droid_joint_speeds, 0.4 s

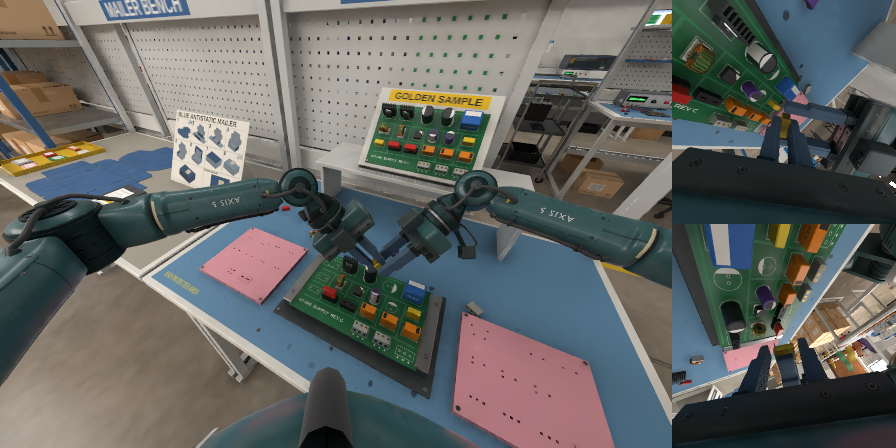R joints 75 55 -77 106 -58 66 139, 411 -105 137, -18 71 -68, -97 0 26, 37. L joints 83 23 -86 96 -68 55 -110, 412 -89 143, -19 -68 -71, 17 -73 66, 11. Torso joints 396. Base. Camera 115 -3 480, 78 -2 -63, -3 -100 0

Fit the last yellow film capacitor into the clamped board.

[0.03, 0.04, 0.03, -0.03, 0.06, 0.08, -0.03, 0.67, 0.00, 0.00, 0.00, 0.00, 0.00, 0.00, 0.00, 1.00, 0.000, 0.000, 0.000, 0.000]
